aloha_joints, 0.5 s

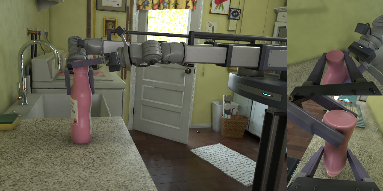R joints -4 221 236 54 -92 89, 887 76 170, -8 80 -59, 99 10 0, 65. L joints -1 98 124 54 -22 124, 892 78 259, 92 -32 -22, -33 -94 0, 48. Torso joints 722. Camera 884 905 345, -25 -94 -22, -97 24 6
[-0.025, 0.098, 0.124, 0.942, -0.379, 2.164, 0.61, -0.064, 0.221, 0.236, 0.936, -1.599, 1.548, 0.82, 0.722]

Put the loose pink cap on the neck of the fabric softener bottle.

[0.136, 0.148, 0.173, 1.312, -1.138, 1.681, 0.48, -0.063, 0.221, 0.236, 0.941, -1.603, 1.546, 0.69, 0.721]
